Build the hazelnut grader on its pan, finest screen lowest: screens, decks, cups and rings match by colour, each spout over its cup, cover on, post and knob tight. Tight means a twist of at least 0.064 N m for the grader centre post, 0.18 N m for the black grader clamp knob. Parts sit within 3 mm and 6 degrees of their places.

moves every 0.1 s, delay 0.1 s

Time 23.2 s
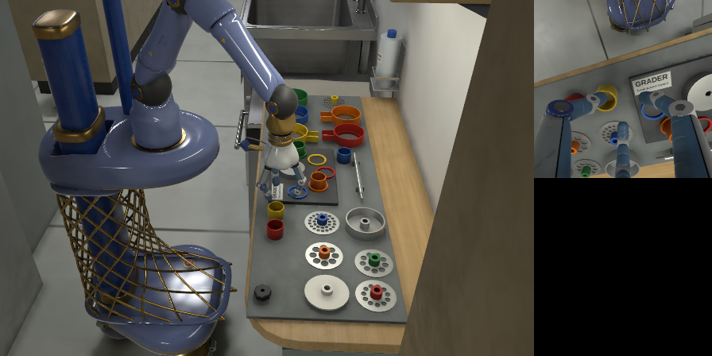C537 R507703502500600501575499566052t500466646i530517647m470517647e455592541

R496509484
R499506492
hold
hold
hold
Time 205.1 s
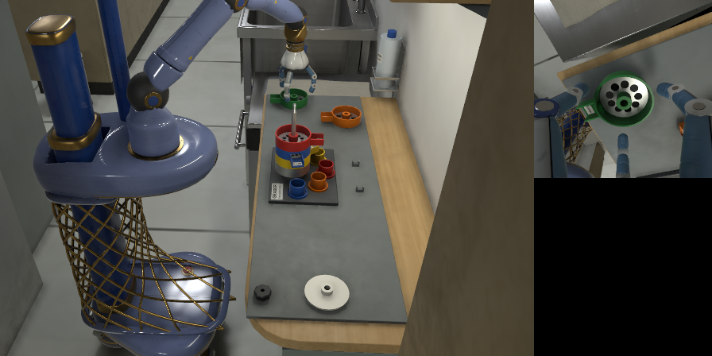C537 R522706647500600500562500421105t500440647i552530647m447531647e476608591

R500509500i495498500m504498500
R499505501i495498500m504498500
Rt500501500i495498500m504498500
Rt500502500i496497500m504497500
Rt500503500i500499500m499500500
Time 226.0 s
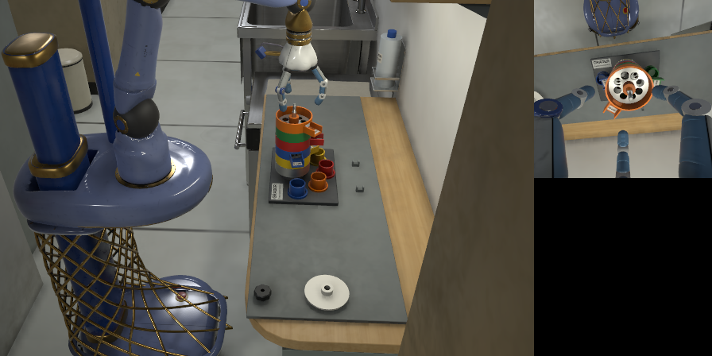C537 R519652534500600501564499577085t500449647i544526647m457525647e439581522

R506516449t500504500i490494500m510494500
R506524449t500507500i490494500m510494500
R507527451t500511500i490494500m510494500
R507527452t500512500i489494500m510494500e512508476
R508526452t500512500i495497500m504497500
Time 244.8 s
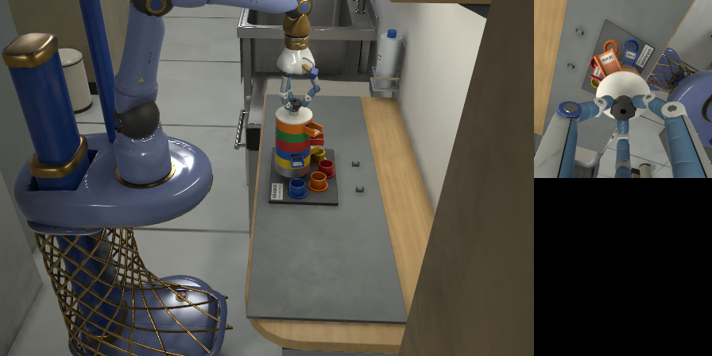C537 R517659542501600499402501521030t500476646i520511646m480511646e441582516

R500501499500552500500
R500501499500560500500t500520491
R499501499501562500500
R499501499501561500500
R499501499500561500500
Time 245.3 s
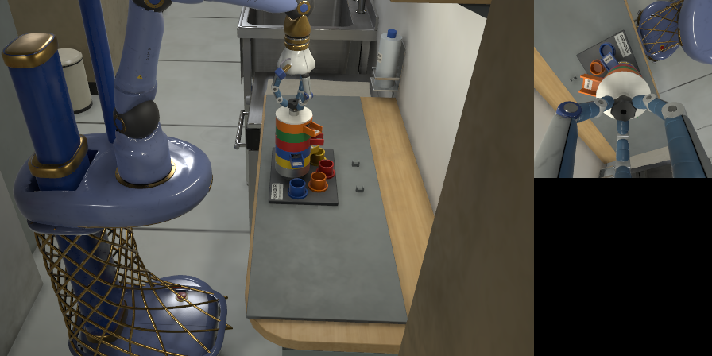C537 R518659541500600500466500594030t500477645i520512646m480511646e440581521

R500501499500562501500
R500501499500562500500
R500501499500562500500
R500501500500562500500
R500501500500562500500t500519491m526488485
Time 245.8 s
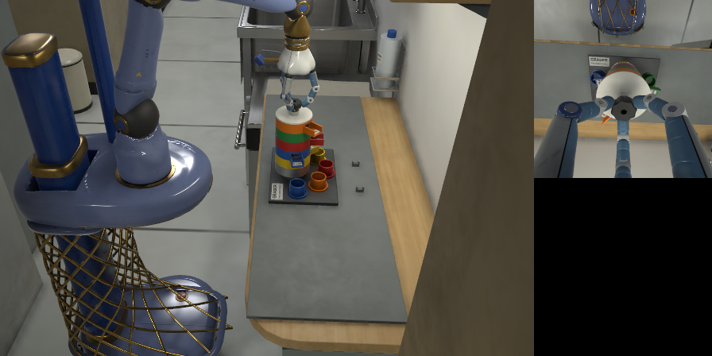C537 R517659541500600500568500574030t500477645i520512646m481511646e440581523

R500501500500561500500
R500501500500561500500
R501500500500562500500
R501500500500562500500
R501501500500561500500
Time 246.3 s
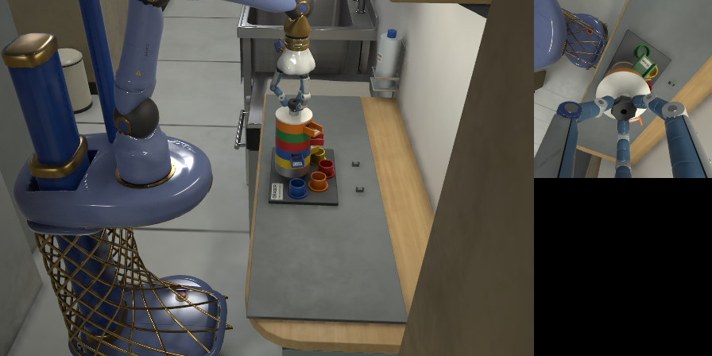C537 R517659541500600500597500474030t500477646i521511646m481512646e439581525

R501501500500561499500
R501501500500561499500
R501501499500561500500
R501501499500562500500
R501501499500562500500
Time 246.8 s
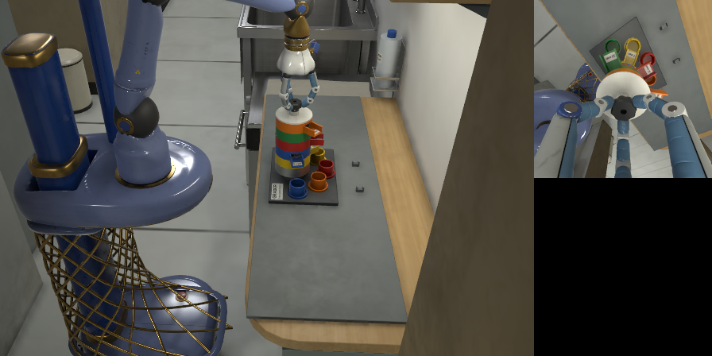C537 R517659542500600500522500402030t500477646i521511646m481511646e439581527

R501501499500561500500
R501501499500561500500e500500498
R501501498500562500500
R501501498500562500500
R500501498499557500500
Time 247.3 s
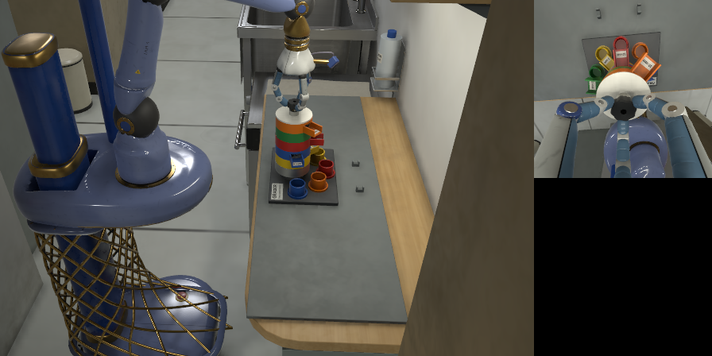C537 R517659542500600500423500436030t500477645i520512646m481511646e439581527

R500501498499537500500
hold
R500500498500503500500
hold
R500500499
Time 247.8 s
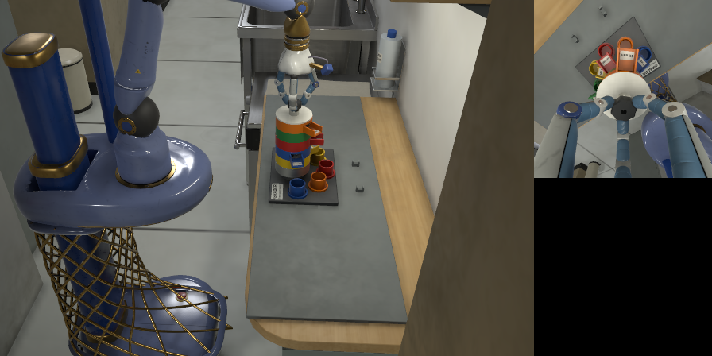C537 R517659542500600500407500464030t500477645i520512646m481511646e439581528

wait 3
R500500500
hold
hold
Rm526489486
Rt500518492i475486486m525489487
R500500499t500509497i487493495m513495495
R500501498500499500500t500499500i499500500m500499500
R500501498500498500500i501500500m499500500
R499501498500498500500t500499500i501501500m499501500
R500501499500495500500t500499500i502501500m499502500
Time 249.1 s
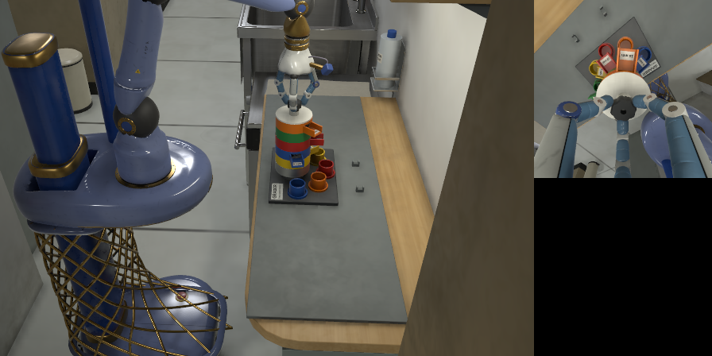C537 R517659542500600500407500462034t500475646i521512646m478512646e438581528

R500501499500490500500t500498500i503502500m499502500
R500500500500476500500t500494500i505502500m495504500
R500500500500458500500t500494500i504502500m495504500
R500500500500446500500t500496500i503502500
R500500500500441500500m498501500
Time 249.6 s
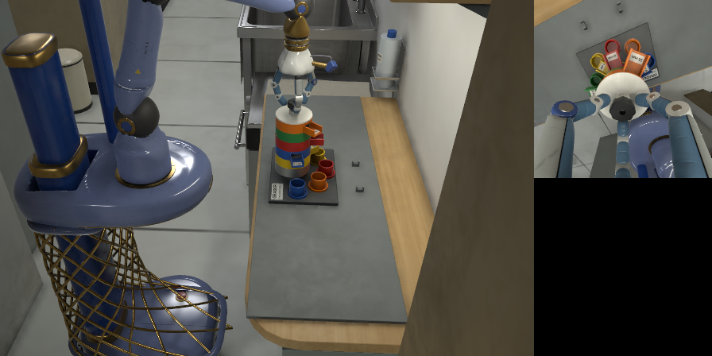C537 R517659541500600500433500426045t500469646i526515646m474516647e439581527

R500500500500440500500
R500500500500441500500
R500500500500440500500
R500500500500440500500
R500499500500440500500
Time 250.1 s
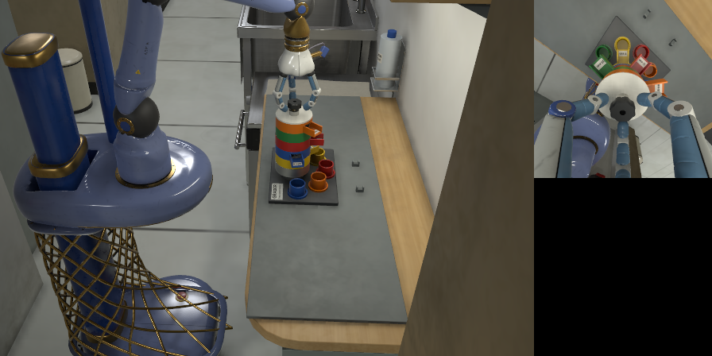C537 R517659541500600500533500406047t500468646i527516646m472516647e439581526

R500499500500441500500
R499500499500441500500
R499500500500440500500
R500500500500441500500e502501494
R501500500500441500500
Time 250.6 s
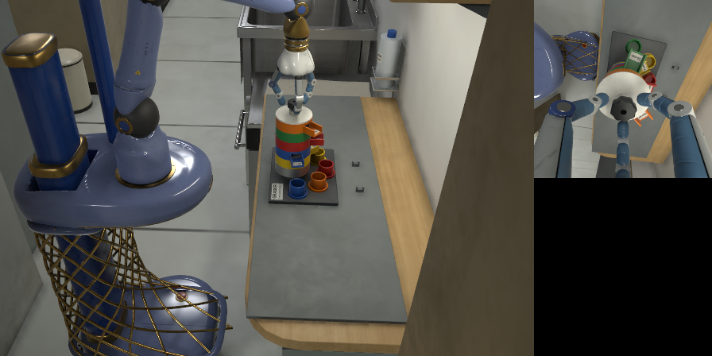C537 R517659541500600500599500483047t500468646i527516646m472516647e439581525

R501500499500441500500
R500500500499441500500
R500500500499440500500
R500500500500441500500
R500500500500441500500
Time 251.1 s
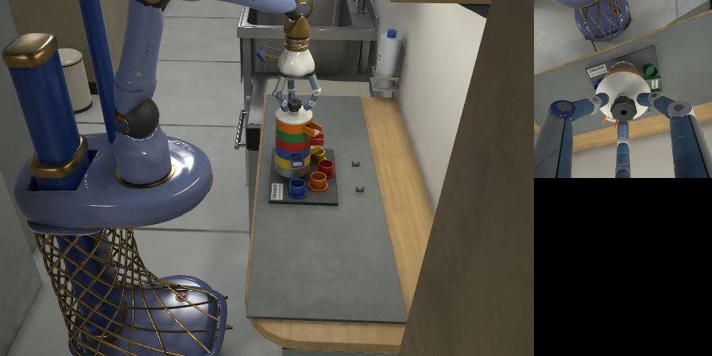C537 R517659541500600500562500579047t500468646i527516646m472516647e440581523

R499500500500441500500
R499499500500440500500
R500499500500441500500e502501492
R500499500500441500500
R500500500500441500500
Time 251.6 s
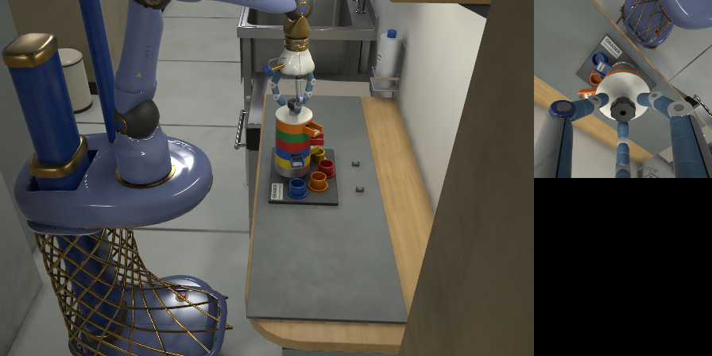C537 R517659541500600500461500592047t500468646i527516646m472516647e440581520

R500500500500441500500
R500500500500441500500
R500499500500441500500
R500500500500441500500e503503488
R500500500500455500500
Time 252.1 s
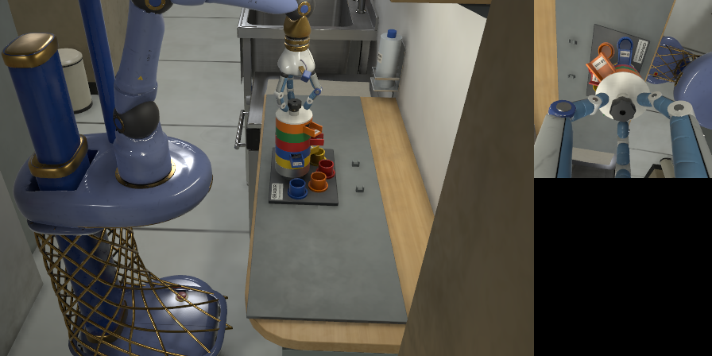C537 R517659542500600500401500510047t500468646i527516646m472516647e441582516

R501500499500479499500
hold
R500500501500500500500
hold
hold
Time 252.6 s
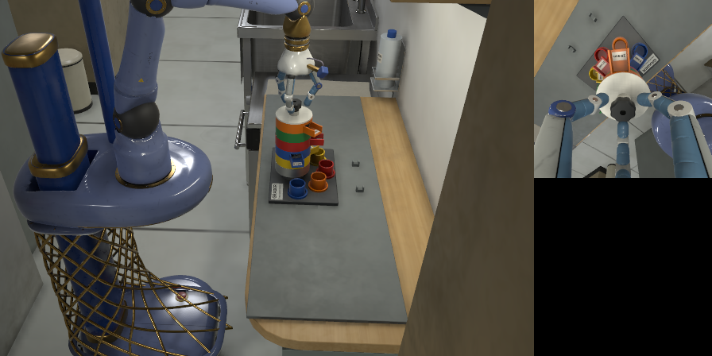C537 R517659542500600500402500481047t500468646i527516646m472516647e442583515

Rt500504500i496498500m504497500
R500500499500502500500
R500500499500503500500m504498500
R500500499500504500500t500504500i496498500m504498500
R500499500500508500500t500504500i496498500m504498500
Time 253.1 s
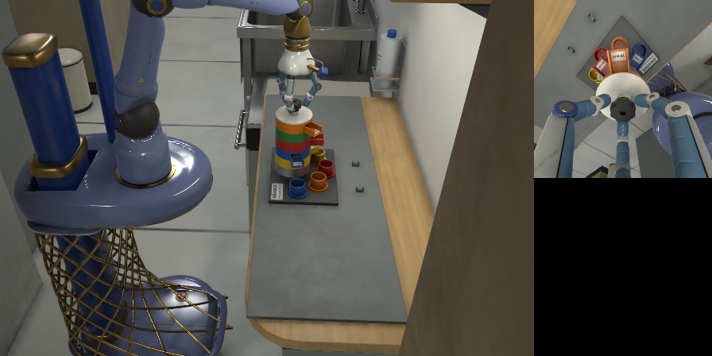C537 R518659541500600500401500484039t500472646i523514646m476514647e442583515

R500499500500513500500i497498500m504498500
R500500500500526500500t500504500i496497500m501500500
R500500500500543500500t500504500i501500500
R500500500500555500500t500504498i493497497m507494496
R500500501500559500500t500512494i483491491m518487490
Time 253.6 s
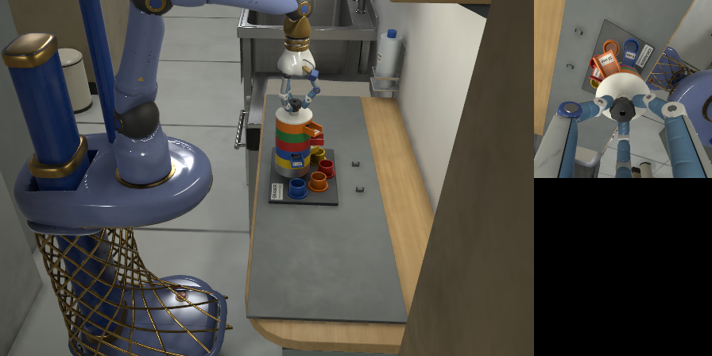C537 R518659541500600500405500532034t500477647i522512647m478515647e441582518

R500500500500559500500t500519490i473486484m527482484
R500499500500559500500i473486484m526483484
R500499500500560500500
R501499500500559500500i473487485m525483485
R501499500500559500500
